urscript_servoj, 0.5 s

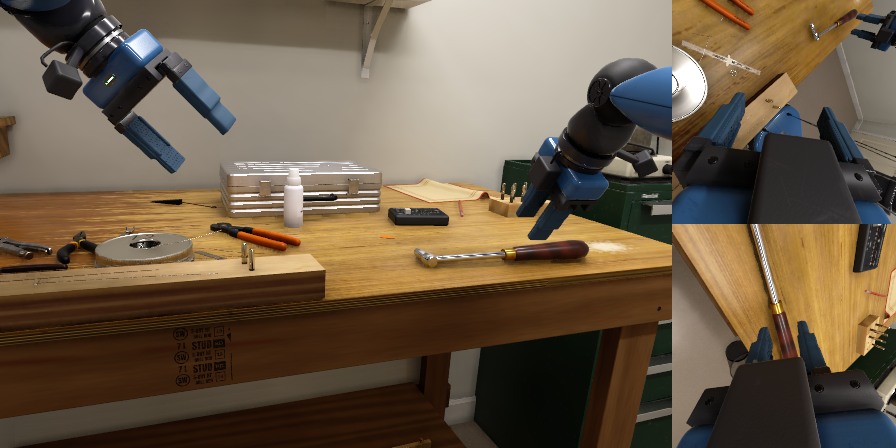R joints 1 12 87 -2 -65 -84, 634 -234 76, 56 -5 -83, 82 -10 56, 34. L joints 17 49 40 43 -101 -53, 673 245 188, 2 -70 -72, -65 -56 52, 94. Torso joints 832. Camera 75 265 243, 92 -31 -26, -31 -95 3
servoj([0.0191, 0.2037, 1.5238, -0.0394, -1.1346, -1.4698]) # right
rq_move(162) # right
servoj([0.3049, 0.8595, 0.7055, 0.7509, -1.7563, -0.9316]) # left
rq_move(0) # left
set_torso([0.832])

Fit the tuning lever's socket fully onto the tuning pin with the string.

servoj([0.0100, 0.3144, 1.3222, -0.0651, -1.1530, -1.4441]) # right
servoj([0.3046, 0.8608, 0.7027, 0.7503, -1.7550, -0.9334]) # left
